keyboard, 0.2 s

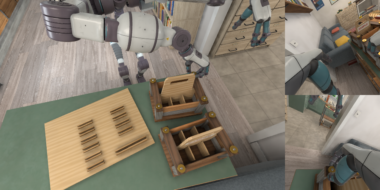R 239 611 484, 0 100 1, 96 0 -29, 21, tips 21 36 153, 34 79 154, 8 77 154. L 478 477 604, 1 100 0, -34 0 94, 119, tips 21 14 152, 30 -130 154, 6 -130 154. Camera 1523, -6 86 50, 100 7 0

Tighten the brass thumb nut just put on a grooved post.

R> thumb -1 -3 0 index 0 1 0 middle 0 2 0
